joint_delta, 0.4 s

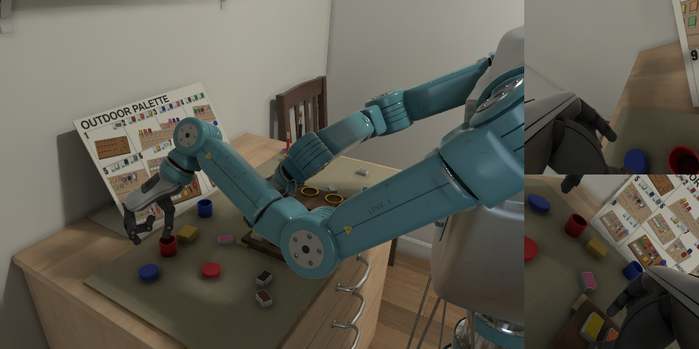R joints 69 -10 -87 73 24 -84 84, 493 125 49, 0 0 -100, 100 1 0, 22, tips 15 21 124, 15 73 125, 6 43 66. L joints 48 9 -10 77 -17 -96 53, 616 326 96, 0 0 -100, -60 -80 0, 24, tips 15 -20 124, 15 -74 126, 6 -43 75. Torso joints 303. Base. Camera 88 742 554, 49 -75 -45, -84 -55 0

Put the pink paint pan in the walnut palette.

R536653522626547529437506t500496500i500504500m500500507 L482477483535480471517500t500500500i500500500m500500500
